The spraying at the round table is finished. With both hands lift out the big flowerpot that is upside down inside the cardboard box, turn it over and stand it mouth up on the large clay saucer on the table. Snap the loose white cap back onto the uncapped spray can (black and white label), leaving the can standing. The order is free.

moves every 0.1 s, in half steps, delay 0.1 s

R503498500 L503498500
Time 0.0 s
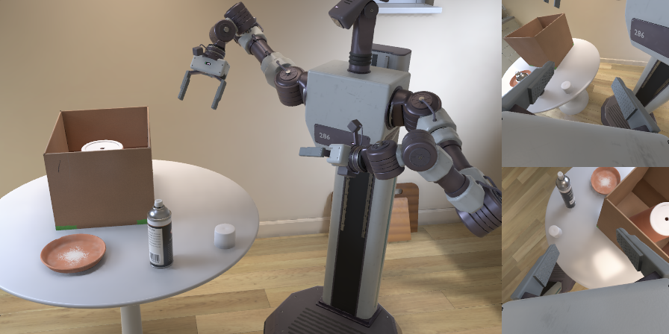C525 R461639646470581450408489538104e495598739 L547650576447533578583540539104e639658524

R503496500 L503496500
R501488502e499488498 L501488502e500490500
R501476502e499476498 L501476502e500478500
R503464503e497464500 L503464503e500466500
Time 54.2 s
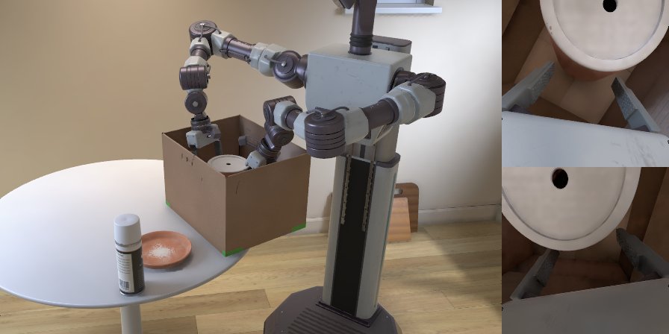C525 R471701652519597486441499419104e463604716 L501701630463590524559503580104e549627557

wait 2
L501498502
hold
R502498499
hold
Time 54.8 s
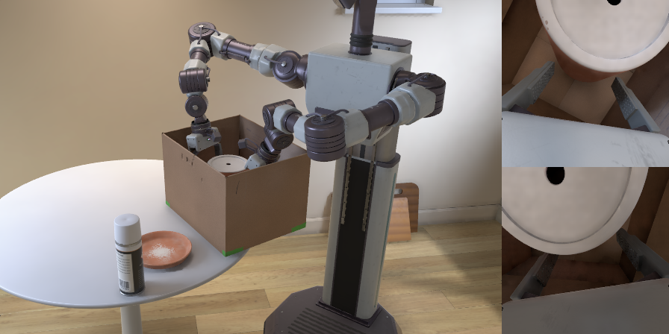C525 R471702652519597486441499419104e463604716 L501703630463590524559503580104e549628557

hold
hold
R506498498499500498500 L500498503501500502500
R510498494497500497500 L494498508501500504500
R518498490496500495500 L486498512502500506500
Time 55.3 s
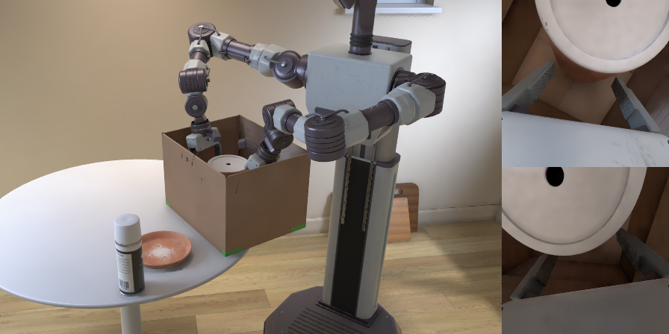C525 R471702652519597485441499419104e463605716 L501703630462589525559503580104e549628557

R525498484495500494500 L482500516505500506500
R527498480494500492500 L479500515505498506500
R527500477492502491500 L476500515504496507500
L476500515504496507500
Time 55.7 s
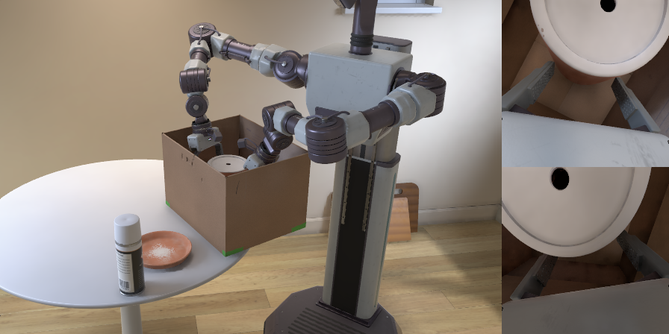C525 R472702652520597485442499418104e463605715 L500703631462589526561503579104e550630557

hold
R502500499500500500500 L502500499500500500500
hold
hold
L501498502
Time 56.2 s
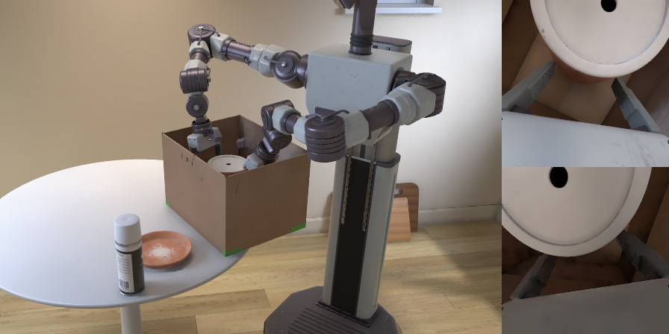C525 R472702652518597486443499418104e462606715 L500703631463589526562502579104e549629557

L501498502
L500498503
R507496496497502497500 L497498503500498503500
R510496494 L494498505501496504500
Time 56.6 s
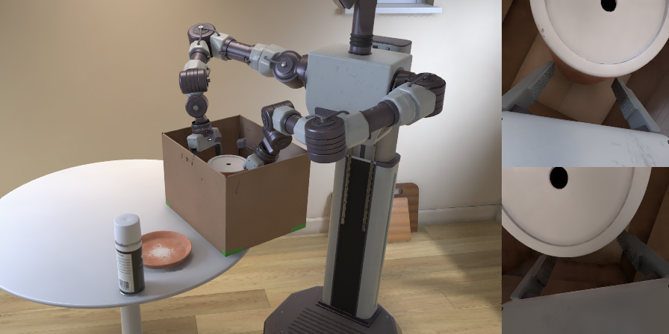C525 R472702652519597486442499418104e463605715 L500703631463589526562502579104e549629557

R513498491496502495500 L491498508
R517498489496502495500 L488498508502494506500
R520498486495504494500 L485498510
R521498485 L483498511
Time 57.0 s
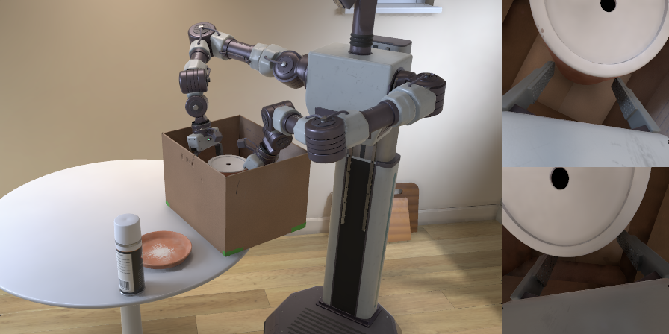C525 R472702652520597485442499419104e463605716 L500703631462589526561503579104e549629557

hold
R521498485494504492500 L483498511504494507500
hold
hold
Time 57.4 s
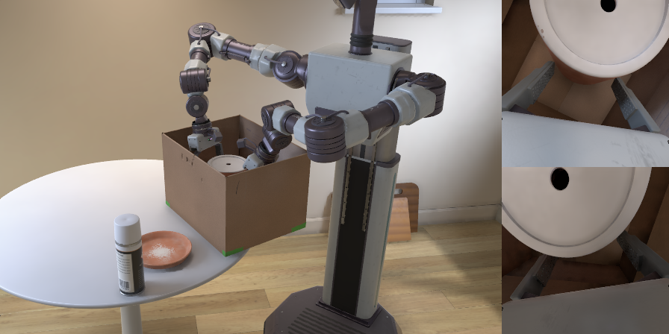C525 R472702652519597485442499419104e463605715 L500703631463589526561503579104e549629558

R523498483
R524498482492504491500 L482498513
L480498514505494509500
R526498481491504489500 L479498515
R527498480 L477498517
R529498478 L476498518505494512500
R530498477491504489500
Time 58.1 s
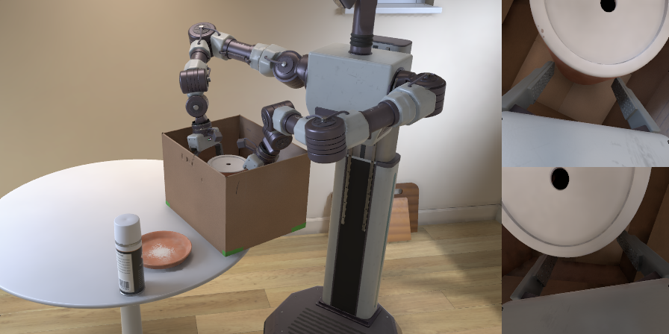C525 R472702652519597485442499419104e463605716 L500703631462589526561503579104e549629557

R530498477490504488500 L474498519
hold
hold
hold
